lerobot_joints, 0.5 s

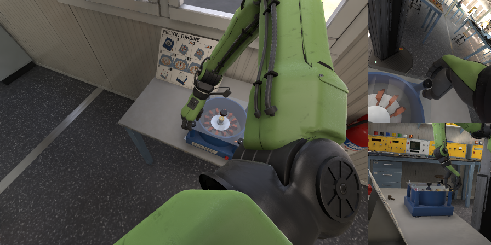R joints -60 134 107 28 42, 372 -294 176, 4 -10 -99, -17 98 -10, 39, tips 15 20 124, 24 74 125, 7 74 125, -10 40 66. Torso joints 746. Base. Head -37 57. Camera 106 -42 748, 43 -33 -84, -61 -80 0
{"j1.pos": -59.7, "j2.pos": 133.7, "j3.pos": 107.1, "j4.pos": 28.0, "j5.pos": 41.9, "grip.pos": 41, "thumb_x.pos": 15.1, "thumb_y.pos": 19.5, "thumb_z.pos": 124.2, "index_x.pos": 23.8, "index_y.pos": 73.8, "index_z.pos": 125.3, "middle_x.pos": 6.8, "middle_y.pos": 73.9, "middle_z.pos": 125.3, "ring_x.pos": -9.7, "ring_y.pos": 40.4, "ring_z.pos": 65.6, "t1.pos": 746.4, "forward.pos": 0.0, "left.pos": 0.0, "turn_left.pos": 0.0, "pan.pos": -37.3, "tilt.pos": 57.3}

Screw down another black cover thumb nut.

{"j1.pos": -59.7, "j2.pos": 133.6, "j3.pos": 107.2, "j4.pos": 28.0, "j5.pos": 41.9, "grip.pos": 26, "thumb_x.pos": 15.2, "thumb_y.pos": 27.0, "thumb_z.pos": 124.2, "index_x.pos": 23.8, "index_y.pos": 65.2, "index_z.pos": 125.3, "middle_x.pos": 6.1, "middle_y.pos": 65.2, "middle_z.pos": 125.3, "ring_x.pos": -9.8, "ring_y.pos": 40.6, "ring_z.pos": 65.0, "t1.pos": 746.5, "forward.pos": 0.0, "left.pos": 0.0, "turn_left.pos": 0.0, "pan.pos": -37.3, "tilt.pos": 57.3}
